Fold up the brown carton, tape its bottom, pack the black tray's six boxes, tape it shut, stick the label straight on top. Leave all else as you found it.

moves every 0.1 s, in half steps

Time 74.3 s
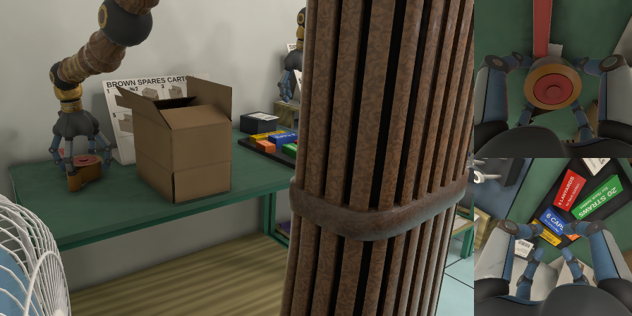C519 R554573635491599511412498452060t500460679i540500679m500540679r460500679e616517539 L380613554506600506507493600109t500564679i565500679m500435679r435500679e441503478

Lt500495500i495500500m500505500r505500500
Lt500495500i495500500m500505500r505500500
Lt500495500i500500501m500505500r505500500
Lt500496499i495500499m500505499r505500499
Lt500488497i482500496m500517496r517500496
Lt500481494i470500492m500529492r528500492
Lt500478494i468500491m500532491r531500491
hold
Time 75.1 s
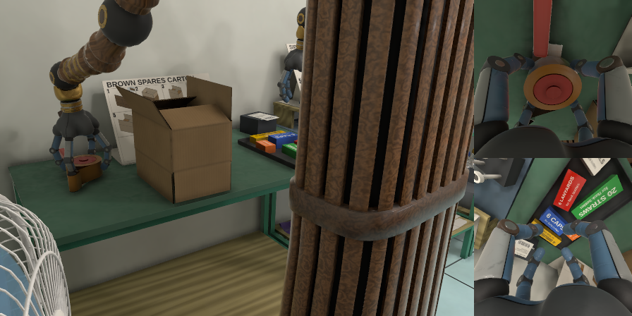C519 R554573635491599511412498452060t500460679i540500679m500540679r460500679e616517539 L380614554506600506507493600099t500558679i561500678m500439678r440500678e441503478

Lr530500492
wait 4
L500482497
L500466497500498500500
L500442500
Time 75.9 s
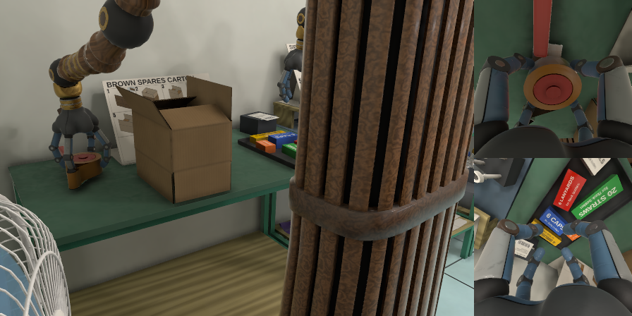C519 R554573635491599511412498452060t500460679i540500679m500540679r460500679e616517539 L380612554506600506507494600099t500558679i561500678m500439678r440500678e442505476

L501422498
L500412497
L500418497
L500438500
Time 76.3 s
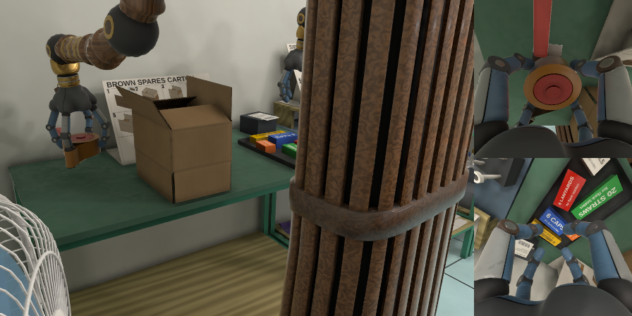C519 R554573635491599511412498452060t500460679i540500679m500540679r460500679e616517539 L380593554506600506506493600099t500558679i561500678m500439678r440500678e446508472

L500460500e489494501
L500478500
hold
hold
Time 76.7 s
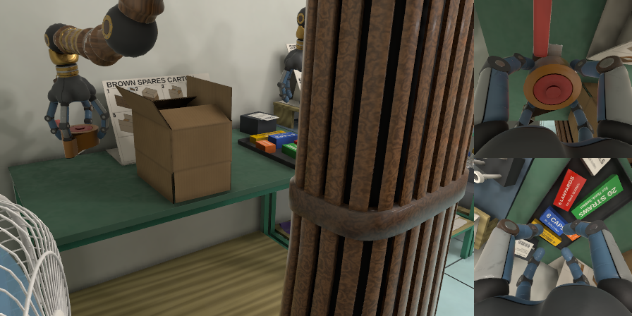C519 R554573635491599511412498452060t500460679i540500679m500540679r460500679e616517539 L380588554506600506506494600099t500558679i561500678m500439678r440500678e445508471

L501478496500502500500
L499456494500504503500
L497424495502508504500
L498398493503514503500
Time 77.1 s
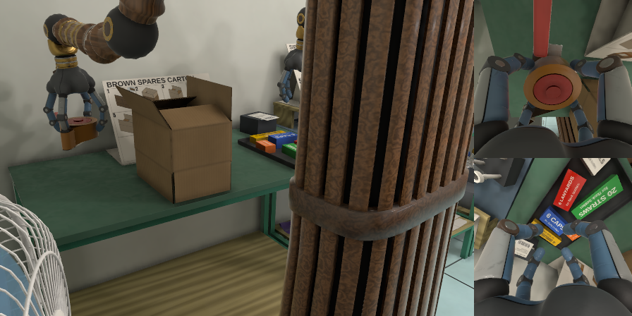C519 R554573635491599511412498452060t500460679i540500679m500540679r460500679e616517539 L380579554505600506510493599099t500558679i561500678m500439678r440500678e446509470

L498384493505518504500
L501386496503520505500t500480494i469499491r530499492
L512396502503528505500e482490501
L521408509502538507500
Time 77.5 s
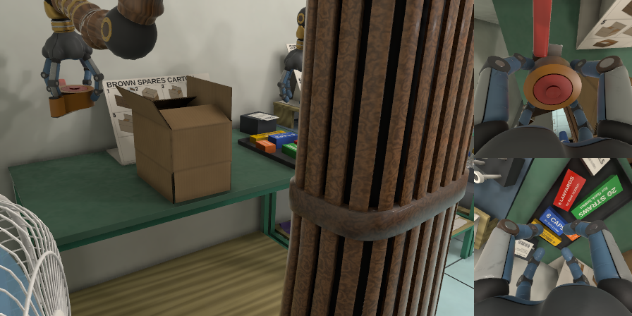C519 R554573635491599511412498452060t500460679i540500679m500540679r460500679e616517539 L380558553502600509523491597099t500558678i561500678m500439678r440500678e445509468

L528420513502546510500
L535426518504550508500
L541434520504552508500
L544440522502552510500
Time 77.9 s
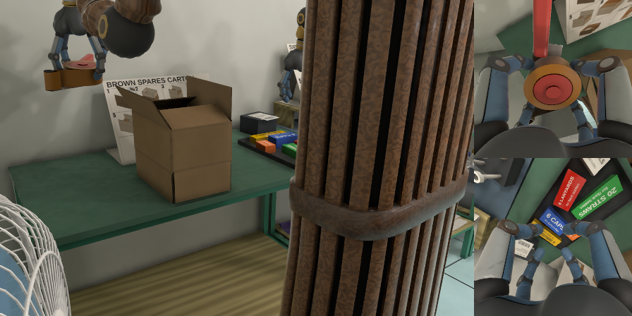C519 R554573635491599511412498452060t500460679i540500679m500540679r460500679e616517539 L387541557499599512557491582099t500558678i561500678m500439678r440500678e444508469

L556456530501552508500
L566470535501552508500
L574482539499552507500e500496513
L579488543499552507500e499494514
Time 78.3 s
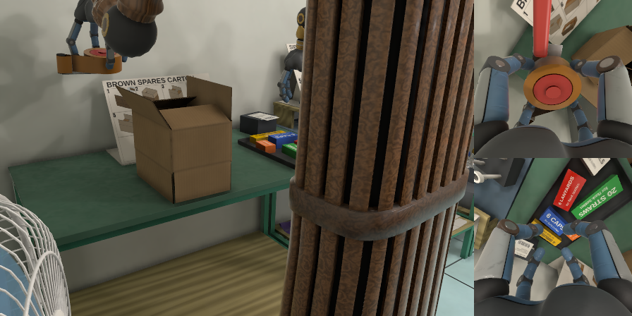C519 R554573635491599511412498452060t500460679i540500679m500540679r460500679e616517539 L400533565496599513585496552099t500558678i561500678m500439678r440500678e444508471

L580490544499552507500
L582490545501552506500
L583490544501552506500
L587492545499552504500
